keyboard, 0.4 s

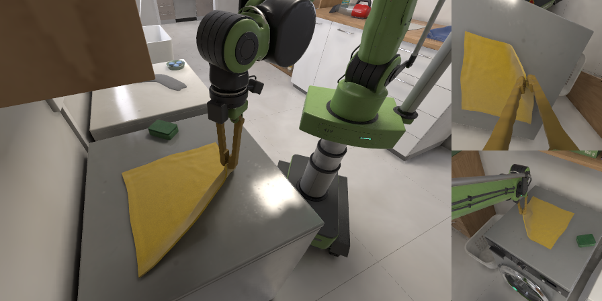R 4 351 334, 0 100 -2, 82 -1 -58, 3. Camera 496, -1 69 72, 100 1 0

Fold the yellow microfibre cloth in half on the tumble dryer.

> a11 r1 w66 e13 x3
